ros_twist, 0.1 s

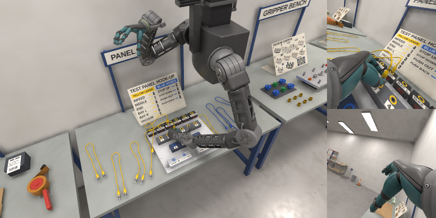R 440 58 737, 47 60 -65, 63 28 72, 96, tips 15 -12 123, 21 106 124, 4 106 125, -13 107 122. L 255 25 80, -25 -81 -53, -94 33 -7, 3, tips 15 -34 124, 16 -57 126, 7 -45 62, -10 -43 55. Base. Camera 481 895 1109, -14 -72 -68, -96 27 -9

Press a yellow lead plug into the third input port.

right_twist: {linear: {x: 0.000, y: 0.000, z: 0.000}, angular: {x: 0.00, y: 0.00, z: 0.00}}
right_gripper: {position: 0.096}
right_thumb: {thumb_x: 0.000, thumb_y: 0.000, thumb_z: 0.000}
right_index: {index_x: 0.000, index_y: 0.000, index_z: 0.000}
right_middle: {middle_x: 0.000, middle_y: 0.000, middle_z: 0.000}
right_ring: {ring_x: 0.000, ring_y: 0.000, ring_z: 0.000}
left_twist: {linear: {x: 0.000, y: 0.000, z: 0.000}, angular: {x: 0.00, y: 0.00, z: 0.00}}
left_gripper: {position: 0.000}
left_thumb: {thumb_x: 0.000, thumb_y: 0.000, thumb_z: 0.000}
left_index: {index_x: 0.000, index_y: 0.000, index_z: 0.000}
left_middle: {middle_x: 0.000, middle_y: 0.000, middle_z: 0.000}
left_ring: {ring_x: 0.000, ring_y: 0.000, ring_z: 0.000}
cmd_vel: {linear: {x: 0.000, y: 0.000}, angular: {z: 0.00}}
